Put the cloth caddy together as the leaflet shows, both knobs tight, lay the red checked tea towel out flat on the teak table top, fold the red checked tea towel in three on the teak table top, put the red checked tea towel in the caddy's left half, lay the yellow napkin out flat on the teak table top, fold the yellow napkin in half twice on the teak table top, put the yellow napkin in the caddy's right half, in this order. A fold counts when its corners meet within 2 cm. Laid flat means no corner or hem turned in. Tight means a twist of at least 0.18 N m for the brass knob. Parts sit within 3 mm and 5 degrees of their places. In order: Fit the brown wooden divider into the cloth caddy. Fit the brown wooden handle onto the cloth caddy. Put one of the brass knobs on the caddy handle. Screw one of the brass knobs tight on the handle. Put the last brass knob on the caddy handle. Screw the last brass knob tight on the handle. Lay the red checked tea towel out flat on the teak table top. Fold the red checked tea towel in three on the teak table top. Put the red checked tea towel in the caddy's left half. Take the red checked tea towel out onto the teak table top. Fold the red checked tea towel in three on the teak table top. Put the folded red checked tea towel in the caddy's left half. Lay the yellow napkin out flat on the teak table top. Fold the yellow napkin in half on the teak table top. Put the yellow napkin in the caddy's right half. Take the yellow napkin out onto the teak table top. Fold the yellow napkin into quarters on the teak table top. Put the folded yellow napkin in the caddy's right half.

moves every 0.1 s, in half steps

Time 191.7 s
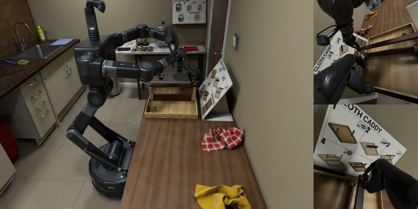C533 R555665582500600501593501462011t515533624i515573625m507545563r490543556l478542551e476620534 L529657626499600503454497589069t515495625i524411625m506411625r490459566l478461560e463603701

R496498498500508500500i501490498
R496498498500518500500
R496496498500522500500t500511497i501489498
R497496496500522500500t501511497
R497498496500522500500i501488498
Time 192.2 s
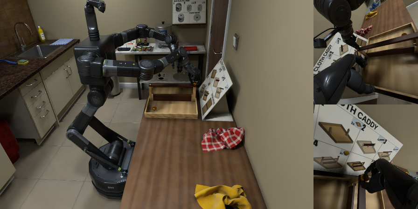C533 R555665582500600501586501449011t514533624i515573625m507545563r490543556l478542551e476619538 L529657626499600503454497589069t515495625i524411625m506411625r490459566l478461560e463603701

R497498496500524500500
R497498496501524498500
R497498496500524500500t504512496
R496498498498522499500
R496496498498516499500
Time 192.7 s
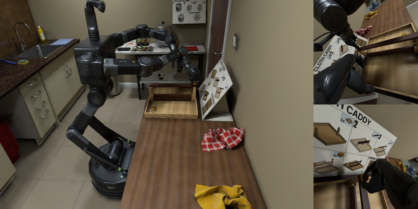C533 R555665582500600501575500433011t512533624i516572625m507545563r490543556l478542551e475618546 L529657626499600503454497589069t515495625i524411625m506411625r490459566l478461560e463603701

R496496495500512500500
R496496495500508500500
R496496498500508500500t506512497i500490498
R498496499500508500500
R496498498500500500500t507512497
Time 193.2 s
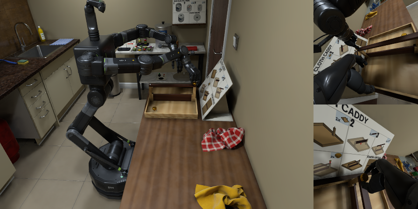C533 R555665582500600501570500429011t512533624i516572625m507545563r490543556l478542551e474616551 L529657625499600503454497589069t515495625i524411625m506411625r490459566l478461560e463603701

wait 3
Rt508513496
R496498498500500500500t507512496
Rt504506498i500495499
Rt500499500i500499500
Rt500499500i500501500
Rt500498500i500502500
Rt500498500i500502500
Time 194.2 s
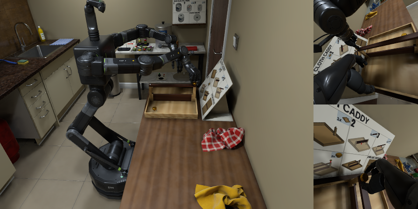C533 R555665581500600500572500430015t513530624i516574625m507545563r490543556l478542551e474617550 L529657626499600503454497589069t515495625i524411625m506411625r490459566l478461560e463603701

Rt500497500i500503500
hold
Rt501494500i500501500m500499504r500499504l501498502
Rt502494500i500498500m500500506l500499503
Ri499497500m500500506r500498507l501498506
Ri499496500m500500506l500500504
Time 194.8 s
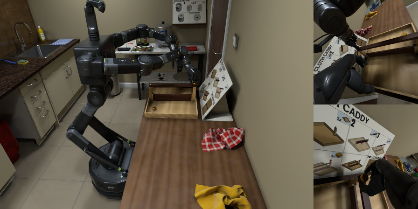C533 R555665581500600500572500430022t514523624i515574625m507545569r490541562l479540556e474617550 L529657626499600503454497589069t515495625i524411625m506411625r490459566l478461560e463603701

Rt501499500m500499505r500501503l500500502
Rr500500502l500500502
Ri500497500r500500502
hold
Rr500499501
Rl500499501
Ri500497499
hold
Ri501496499
R496496498500496500500
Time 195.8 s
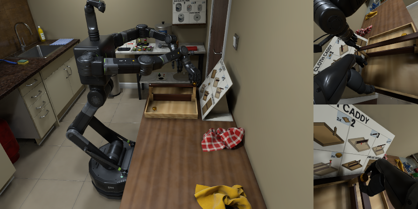C533 R556665581500600500572500430021t515523624i515573625m507544573r490540565l478539559e474617550 L529657625499600503454497589069t515495625i524411625m506411625r490459566l478461560e463603701

R496496498500484500500
R494496499500472500500
R495498497500466500500
R495498497502462501500i500496500
R496498500503460499500
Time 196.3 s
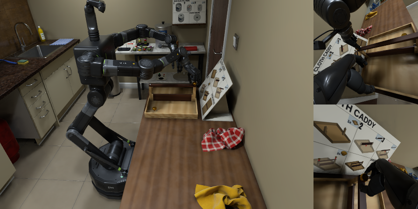C533 R555665581500600500585501448021t515523624i515572625m507544573r490540565l478539559e476620540 L529657625499600503454497589069t515495625i524411625m506411625r490459566l478461560e463603701

R496498498500502500500
R498498499
Ri500496499
hold
hold
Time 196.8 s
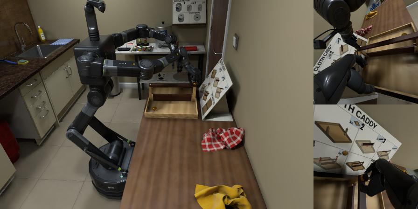C533 R556665581500600500585500447021t515522624i515572625m507544573r490540565l478539559e476620540 L529657626499600503454497589069t515495625i524411625m506411625r490459566l478461560e463603702

R495498497500516500500e500484522
R496498498500532500500e497470548
R496496498500542500500
R496496498500544500500
R493498496500540500500e478470590
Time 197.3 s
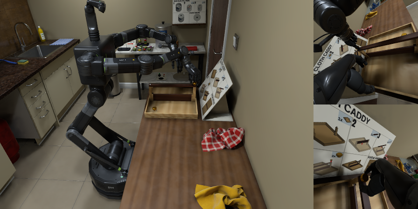C533 R556665582499600501570501429020t515522624i515572625m507544573r490540565l478539559e474615551 L529657626499600503454497589069t515495625i524411625m506411625r490459566l478461560e463603702

R491496495498528499500
hold
R494494495501504498500
R494496495
hold
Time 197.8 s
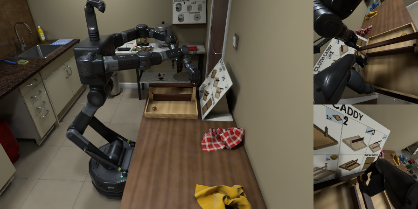C533 R555665581500600501561500421020t515522624i515571625m507544573r490540565l478539559e473612558 L529657625499600503454497589069t515495625i524411625m506411625r490459566l478461560e463603701

Ri501496500
hold
Rt500504500i500499500m500500501r500500501
Ri500501500
Rt500504500
Rt500503500
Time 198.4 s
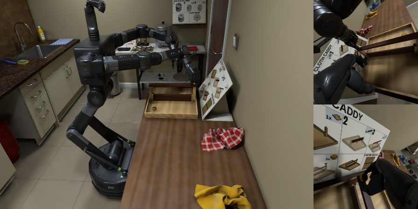C533 R555665581500600500561500421017t515526624i515572626m507544574r490540566l478539559e473612558 L529657626499600503454497589069t515495625i524411625m506411625r490459566l478461560e463603701

Rt500503501
Rt500503501
Rt500504500
Rt500505500
Rt500506500
Rt500503499i500497499
Rt500506498i500492499m500500498r500501498l501501499
Rt501507497m500500497r500500497l501501497
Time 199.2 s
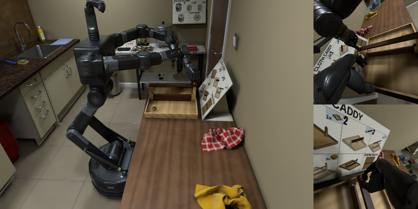C533 R555665581500600500561500421012t515531625i515572625m507544574r490540566l478539559e473612558 L529657626499600503454497589069t515495625i524411625m506411625r490459566l478461560e463603701

Ri501491499m500500497
Rt501508497i501491498m500500497r500500497
Rt501509498m500500497r500500497l500500498
Rm500500497l500500498
Rm500500497r500500497l500500498
Ri501491498m500500497l500501498
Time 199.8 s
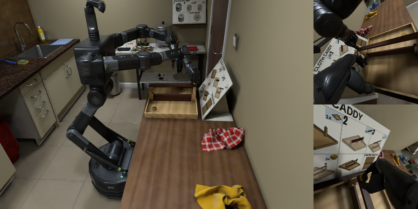C533 R555665581500600500561500421011t515531624i515570625m507544568r490540561l479540555e473612558 L529657625499600503454497589069t515495625i524411625m506411625r490459566l478461560e463603701

Rt501510497m500500497r500501497l500501498
Rm500500497r500501497l500501498
Ri501490498m500500497l500501498
Rm500501498r500501498
Rt501511497
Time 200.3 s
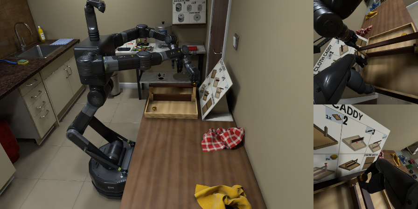C533 R555665581500600500561500421011t515532624i515570625m507545563r490542556l478542551e473612558 L529657626499600503454497589069t515495625i524411625m506411625r490459566l478461560e463603701

Rm500501499r499501499
Ri502489498r499502499
hold
hold
Rt501512497i501488498
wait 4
Ri502489497
Rt501505499i501495499
Rt500499500i499500500
Ri500501500
Rt500498500i500502500
Rt500498500i500502500
Rt500497500i500503500
Rt500493500m500499505r500499502l500500502
Ri501500500m500498507r500498506l500499503
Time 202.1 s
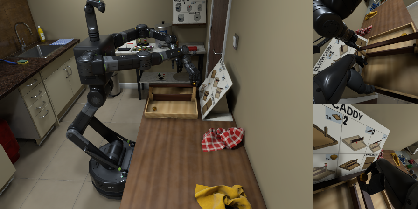C533 R555665581500600500561500421020t514525625i514575626m507544565r490543557l478542552e473612558 L529657626499600503454497589069t515495625i524411625m506411625r490459566l478461560e463603701

Ri501498500m500499508r500498504l501497504
Ri500497500m499500506r500499506l501498505
Rm499500504r500499505l500500503
Rm500500503l500500503
Ri500499500m500500502
Rr500500501
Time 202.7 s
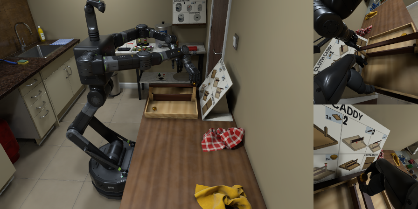C533 R555665581500600500561500421021t514522625i515573626m506543574r490540566l479539559e473612558 L529657625499600503454497589069t515495625i524411625m506411625r490459566l478461560e463603701

Rl501500501
hold
hold
Rl500500501
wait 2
R496498498500498500500
R496498498500488500500
R495498497500478500500
R496498495500472500500
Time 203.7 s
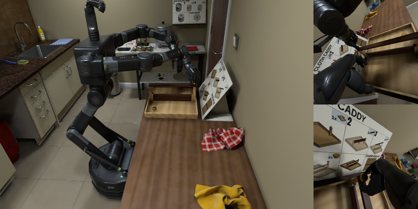C533 R555665581500600500569500427021t514522625i515573626m506543574r490540566l479539560e474613552 L529657626499600503454497589069t515495625i524411625m506411625r490459566l478461560e463603701

R496498498500470500500
R496496500501472498500i500498500
R496496500502472501500
R496496498502464501500i500498499
R498498499502450501500
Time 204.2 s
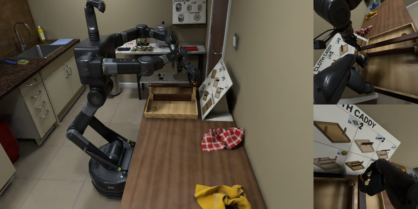C533 R555665581500600500586500449021t514522625i515573626m506543574r490540566l479539560e477614539 L529657626499600503454497589069t515495625i524411625m506411625r490459566l478461560e463603701

R498498499501440498500i501497499
R496498500501452498500
Ri501496500
R496496503502494501500
hold
